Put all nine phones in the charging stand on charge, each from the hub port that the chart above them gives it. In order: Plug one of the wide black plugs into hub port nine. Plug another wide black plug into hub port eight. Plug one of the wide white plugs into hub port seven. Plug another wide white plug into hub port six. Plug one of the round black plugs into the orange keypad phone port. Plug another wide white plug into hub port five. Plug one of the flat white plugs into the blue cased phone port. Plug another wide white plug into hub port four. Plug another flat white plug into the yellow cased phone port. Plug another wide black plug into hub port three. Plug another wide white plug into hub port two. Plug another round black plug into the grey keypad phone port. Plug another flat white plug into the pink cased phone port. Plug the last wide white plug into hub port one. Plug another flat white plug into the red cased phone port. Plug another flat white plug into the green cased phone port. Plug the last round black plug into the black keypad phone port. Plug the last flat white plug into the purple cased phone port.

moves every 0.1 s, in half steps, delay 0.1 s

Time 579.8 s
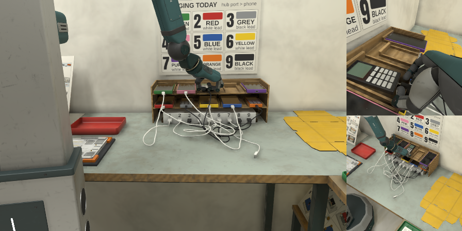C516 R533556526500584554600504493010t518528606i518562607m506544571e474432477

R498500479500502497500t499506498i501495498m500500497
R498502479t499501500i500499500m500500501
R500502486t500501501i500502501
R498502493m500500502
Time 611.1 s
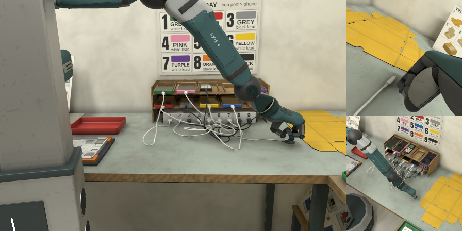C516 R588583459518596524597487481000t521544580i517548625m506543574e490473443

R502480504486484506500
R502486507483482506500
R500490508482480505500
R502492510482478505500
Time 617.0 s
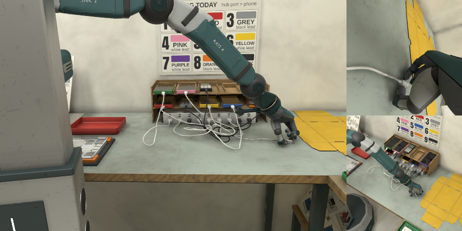C516 R591588464525591468578500562009t517530606i518564608m506543574e490482449

hold
Rt500505500i500495500
hold
hold
Ri500495500
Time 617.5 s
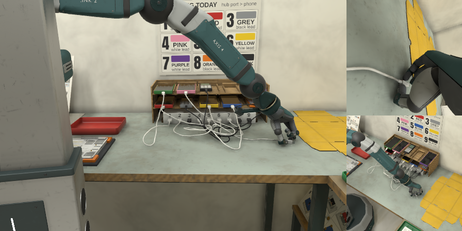C516 R590588464525591468578500562004t517533607i518560608m506543574e490482449

Rt500501500
Rt500502500i500495500
R500498497t500501500i500495500
R497492494t501502498i501497498m500500499
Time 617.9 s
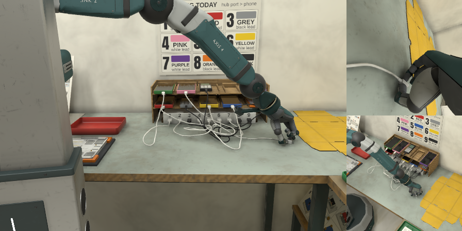C516 R590588464525591468578500562000t517535607i518557608m506543574e490482449

R496488493t501510494i502491494m500500497
R494482495t502513492i503489492
R494484495501500499500t501508495i502493495m500500497
R496486496t501508496i502492496m500500497
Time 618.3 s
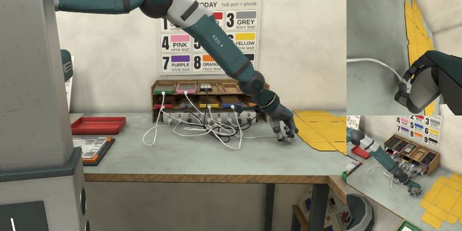C516 R589585463525591468578500562000t518536605i519555607m506543572e490478448

R499492499500500500500m500500497
Rm500500497
R500500500
Rt500509496i500492495m500500497
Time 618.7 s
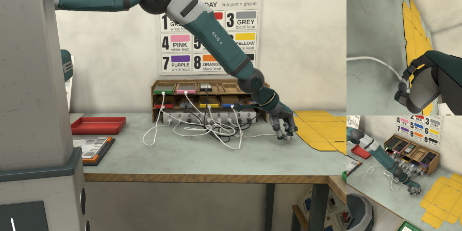C516 R589584463525591468579500562000t518536605i520555607m506543569e490476448

hold
R500498500m500500497
R499488501496494499500
R499478504490488496500
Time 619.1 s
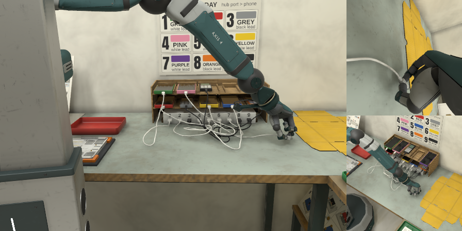C516 R589583463526591468578500562000t517536606i519555608m506543565e490476448

R500468506484482496500i502491495m500501498
R499466507480478495500
R499466510479476494500
R499472510479476494500
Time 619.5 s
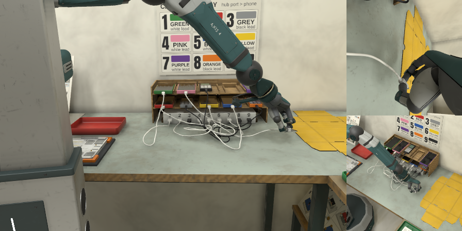C516 R589577464533587462570505571000t518536606i519555608m506544563e489470449

R499474510479476494500
R498476511479474494500
R496478513479474494500
R498482514479476494500
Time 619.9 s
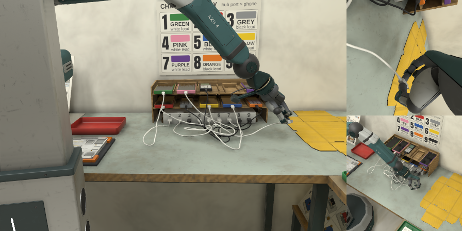C516 R589571466546577456554515583000t518536606i520555608m506544563e488465451

R500484514479476494500
R498486514479474494500
R498484514479474494500
R498484514477474492500
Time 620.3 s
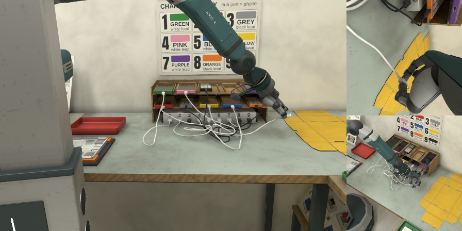C516 R589567470558567454538527588000t518536606i520555608m506544563e487462452

R498486514477474492500
R498486514477474492500
R499484516477476492500
R496484516477476492500
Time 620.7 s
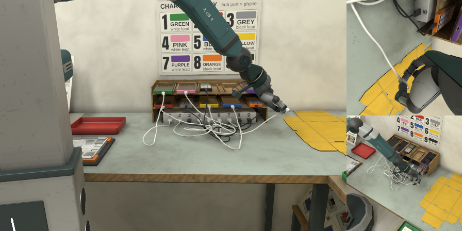C516 R589563473571555456523541588000t518536606i520555608m506544563e486460454

R496486516477474492500
R496486516477474492500
R495488517477474492500
R493488519477474489500t502508496i501491494m500501500
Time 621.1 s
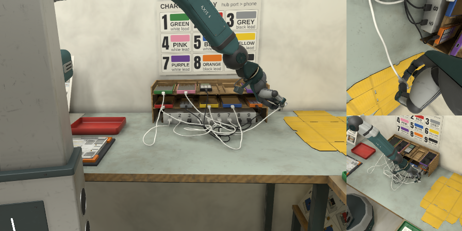C516 R589560477582544463509555583000t518536606i520555608m506544563e484458456

R494490521477474489500
R492490520476474491500
R491492522476474491500
R491492524476474491500
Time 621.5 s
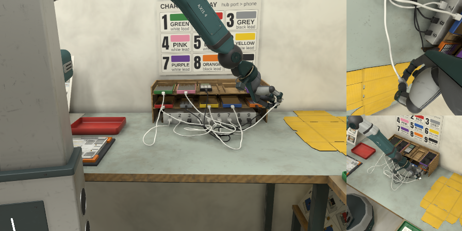C516 R588557481591532473498569573000t519536606i521555608m506545563e483456458

R491494524476474491500
R491494524477474489500
R489494526477474489500
R488496524478476491500
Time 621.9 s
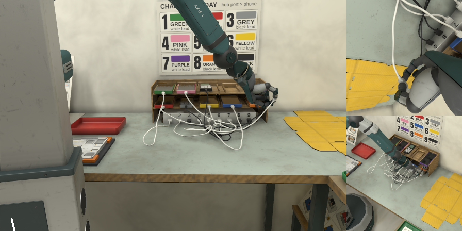C516 R586555487597521488490581558000t519536606i521555608m506545563e482455460

R489496520484482493500
R492498514489488495500
R496498507494492497500
hold
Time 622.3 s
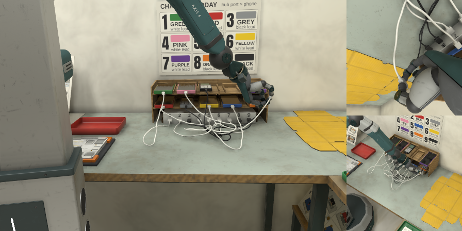C516 R584554492599516498487587547000t519536606i521555608m506545563e481454462

R500500500500500500500
hold
hold
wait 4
R496498507494494497500
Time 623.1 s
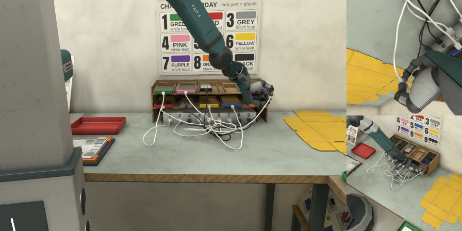C516 R584554492599516498487587547000t519536606i521555608m506545563e481454462

R492498514490488496500
R491498522487484493500
R489498526484480491500
R488498527481478491500
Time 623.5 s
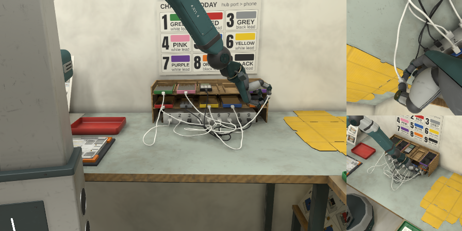C516 R583554494599514503486590542000t519536606i521555608m506545563e481453463

R485498527481478491500
R485500530481478491500
R487500532481478491500
R491502530484480491500
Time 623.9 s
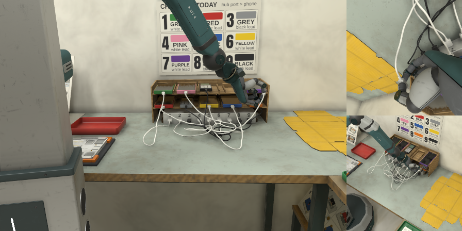C516 R580554501598508517487596527000t519536606i521555608m506545563e480453465

R492504529486482492500
R494504527487484493500
R495504523491488495500
R498504511496494496500
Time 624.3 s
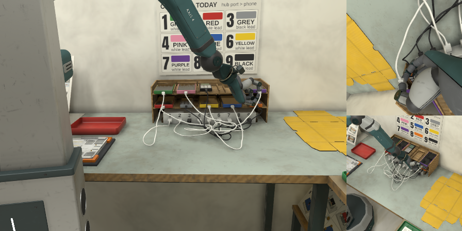C516 R579554507595505531491599513000t519536606i521555608m506545563e479455468

hold
R500500500
hold
hold
R500502503499498501500
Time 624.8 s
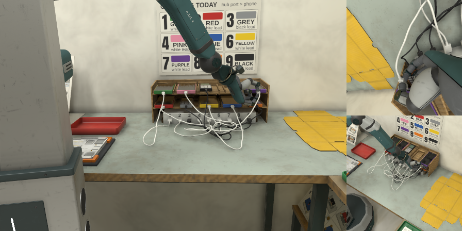C516 R578555510594504534493599510000t519536606i521555608m506545563e479456468

R502504507497498503500
R503504508
R502502507
R500502506
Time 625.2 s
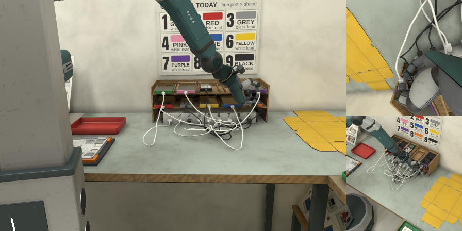C516 R578556511593505535491599508000t519536606i521555608m506545563e479456469

hold
hold
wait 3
R500498503
R500500506499498499500t501508497i500490493
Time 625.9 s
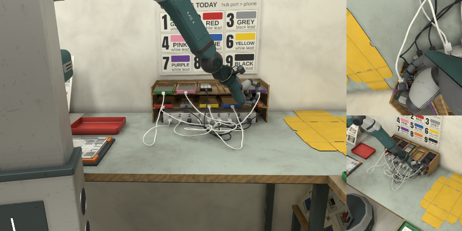C516 R578556512593505535491599509000t519536606i521555608m506545563e479457469

R500500506
R500500506
R500498506
R499500504
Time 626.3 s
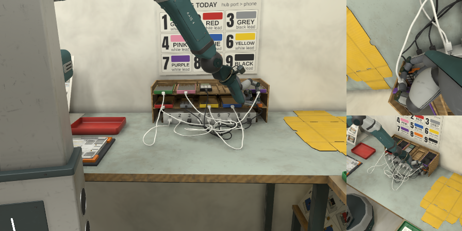C516 R579556513593505536491599508000t519536607i525553607m506545563e479457470

R497500506500500500500
R499500507t503509496i496491494
R500500506t503510495i496490493
Rt503512493i497488491
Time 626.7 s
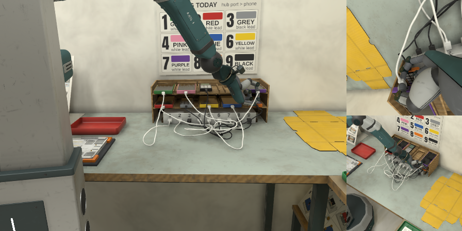C516 R578556513593505536491599508000t519536607i524554607m506545563e479457470

R499498507t502514492i500487490
Rt501516491i501485489
Rt501518490i503484489
Rt500520488i503483487
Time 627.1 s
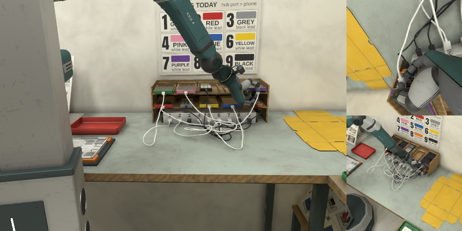C516 R578556514593505537491599508000t522536606i520554607m506545563e479458470

Ri504483488
hold
hold
R503500500
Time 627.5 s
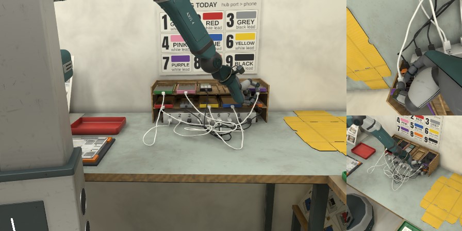C516 R578556514593505537491599508000t522536607i519554607m506545563e479457470

R503498500
R503498497
R501498493
R501500490
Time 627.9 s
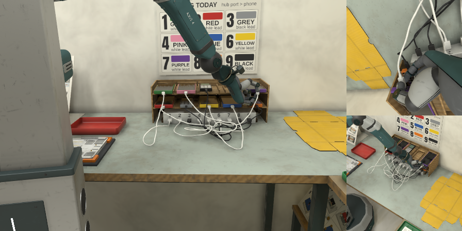C516 R578556514593505537491599508000t522536607i519554607m506545563e479457470

R498500490500502500500t498515491i503486490m500500499
Rt498511494i503489493
Rt497508496i502491495
Ri502491494
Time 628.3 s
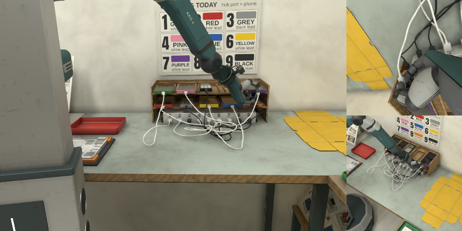C516 R578556512593505536491599508000t522536607i519554608m506545562e479457469

hold
hold
hold
hold
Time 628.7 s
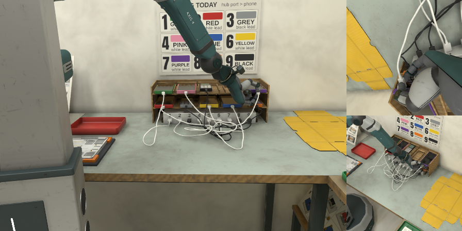C516 R578556512593505536491599508000t520536607i519554608m506545562e479457469

hold
hold
hold
hold
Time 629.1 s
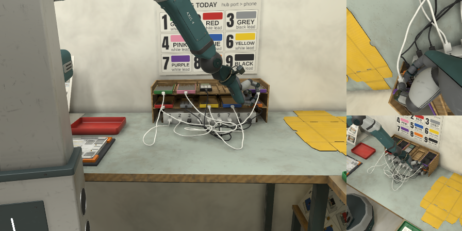C516 R578556512593505536491599508000t520536607i519554607m506545562e479457469

hold
hold
hold
hold
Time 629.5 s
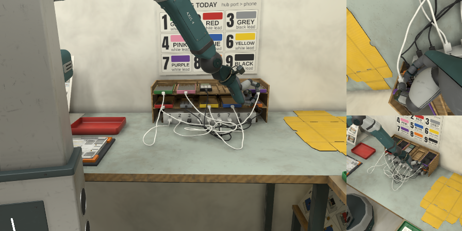C516 R578556512593505536491599508000t520536607i519554607m506545562e479457469

hold
hold
hold
hold
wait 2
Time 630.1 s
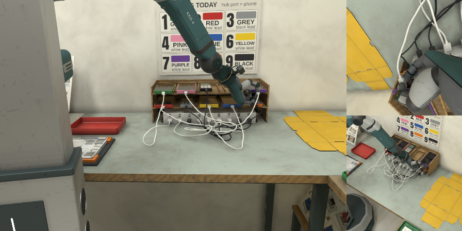C516 R578556512593505536491599508000t519536607i519554607m506545562e479457469

hold
hold
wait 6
R499500501503500497500t499509495i501492495m500500501
R497500503503500494500
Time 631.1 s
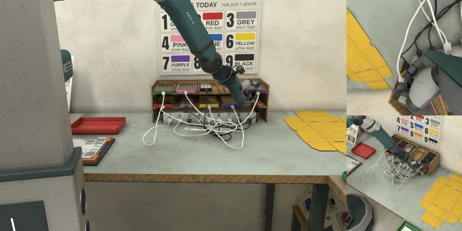C516 R578556512593505536492599509000t519536607i519554607m506545562e479457469

R497502503
R499500504501500499500
hold
hold
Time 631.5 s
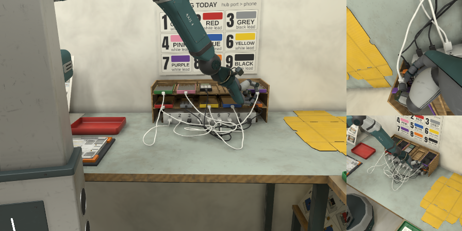C516 R578556513593502536494599510000t518536607i519554607m506545563e479458470

R500500500
hold
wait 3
R499500501
R500500503499498499500
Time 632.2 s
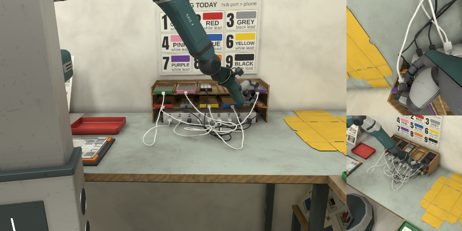C516 R578556513593502536494599510000t518536607i519555607m506545563e479458470

R500500503
R500500503500500500500
hold
Rt500510494i502491495
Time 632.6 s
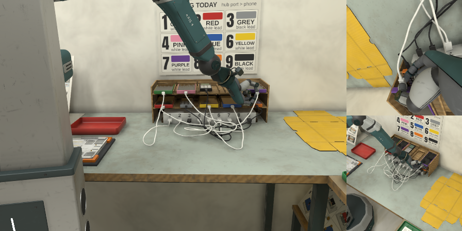C516 R578556513593502537494599510000t518536607i519555607m506545563e479458470

R500500500t500512493i502489494
Rt501514491i503487492
Rt500513492i501488492
Rt500509495i500491495m500500499
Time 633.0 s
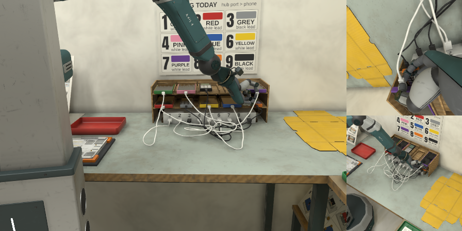C516 R578556513593502537494599510000t518536607i520555608m506545563e479458470

hold
hold
hold
Rt501510494i502491494m500500501
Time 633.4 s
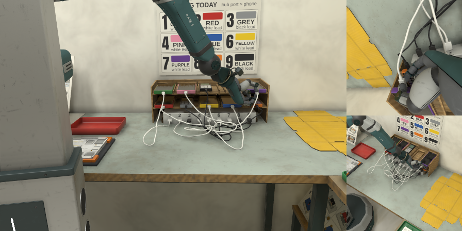C516 R578556513593502537494599510000t518536607i519555608m506545562e479458470

Rt501509495i502491495
hold
hold
hold
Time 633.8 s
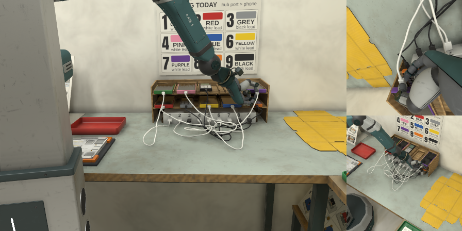C516 R578556513593502537494599510000t518536607i519555608m506545563e479458470

hold
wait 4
R501498501
hold
Rt500510494i501491494
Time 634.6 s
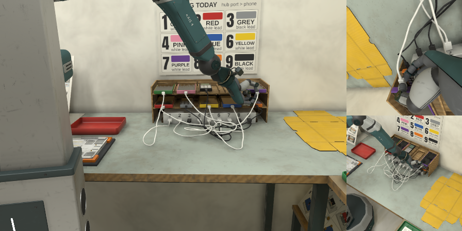C516 R578556513593502537494599510000t518536607i520555608m506545563e479458470

Rt501512493i502489493
Rt501514491i502487491
Rt502516490i504485490
Rt502518488i504484488
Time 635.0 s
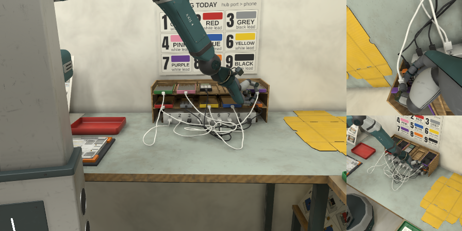C516 R578556513593502537494599510000t518536607i519555608m506545563e479458470

Rt502520487i504482487
hold
R502500504
hold
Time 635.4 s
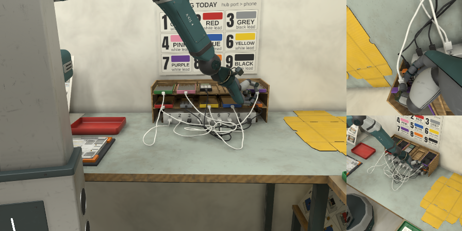C516 R578556513593502537494599510000t518536607i519555608m506545563e479458470

R502498504
R503498506
R502498507
R502500507
hold
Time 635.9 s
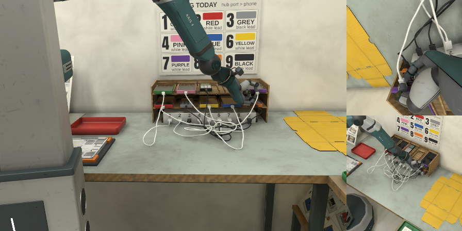C516 R578556514593502537494599510000t518536607i519555608m506545563e479458470

R503498506
hold
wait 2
R503498506500500500500
R503498508
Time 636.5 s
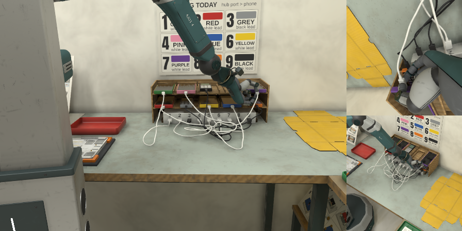C516 R578556514593502537494599510000t518536607i519555608m506545563e479458470

R505498510
R505496510
R505496510
R505498510499498499500
